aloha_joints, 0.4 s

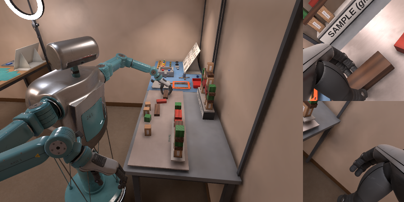R joints 113 90 -87 125 84 -68 25, 454 -370 203, 1 0 -100, 98 21 1, 53, tips 15 13 124, 21 81 125, 4 81 125. L joints 100 97 -110 84 97 -32 -7, 433 632 19, 0 0 -100, -99 -16 0, 37, tips 15 -22 124, 21 -74 125, 4 -74 125. Torso joints 227. Base. Camera 698 -674 729, -25 82 -51, 96 28 -3
[1.738, 1.690, -1.917, 1.472, 1.686, -0.554, -0.117, 0.38, 0.015, -0.022, 0.124, 0.021, -0.074, 0.125, 0.004, -0.074, 0.125, 1.980, 1.576, -1.512, 2.184, 1.458, -1.193, 0.440, 0.55, 0.015, 0.013, 0.124, 0.021, 0.081, 0.125, 0.004, 0.081, 0.125, 0.227, 0.000, 0.000, 0.000]

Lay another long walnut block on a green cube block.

[1.867, 1.728, -1.898, 1.543, 1.578, -0.696, -0.032, 0.21, 0.016, -0.038, 0.121, 0.021, -0.062, 0.123, 0.004, -0.068, 0.124, 1.974, 1.577, -1.513, 2.184, 1.456, -1.189, 0.440, 0.55, 0.015, 0.013, 0.124, 0.021, 0.080, 0.125, 0.005, 0.080, 0.125, 0.229, 0.000, 0.000, 0.000]
